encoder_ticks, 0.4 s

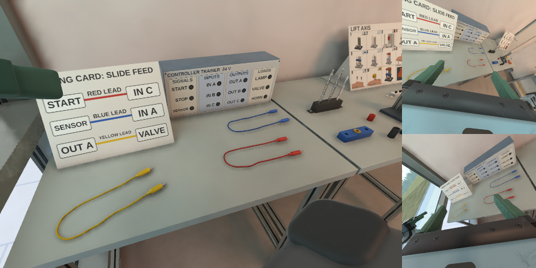R joints 131 121 -13 132 -52 90 56, 191 -402 413, 91 4 -42, -15 -89 -42, 110. L joints 104 12 -26 127 -110 97 54, 418 -5 341, 40 -80 -45, -72 -58 38, 110. Torso joints 357. Base. Head -37 38. Camera 200 -52 421, 63 -48 -61, -61 -80 0
3539,3423,1900,3555,1452,3068,2686,110,3233,2183,1749,3494,798,3150,2658,110,357,0,0,2048,1624,2478

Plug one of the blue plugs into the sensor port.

3544,3424,1896,3554,1453,3070,2683,110,3234,2181,1748,3495,797,3151,2660,110,357,1,-28,2029,1624,2478
